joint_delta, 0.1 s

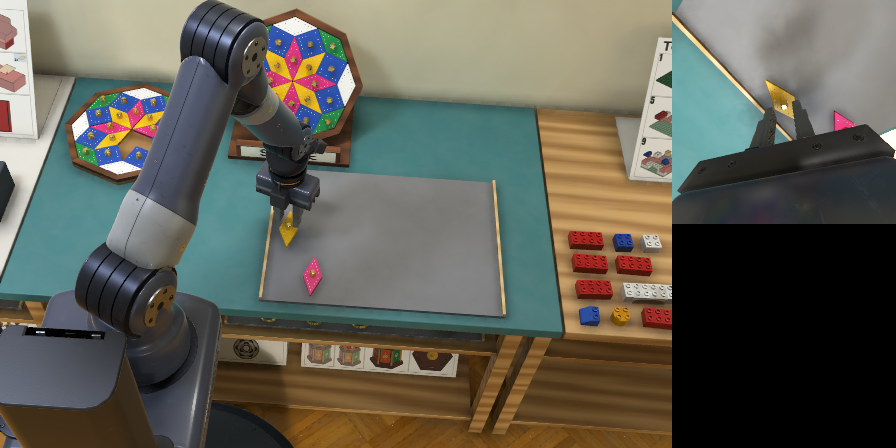R joints 29 51 99 0 30 -8, 418 -194 51, 0 0 -100, -35 -93 0, 26. Torso joints 530. Base. Camera -560 -291 1296, 61 0 -79, 5 -100 4

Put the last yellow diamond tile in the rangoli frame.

R500504500500496500500 B500500500
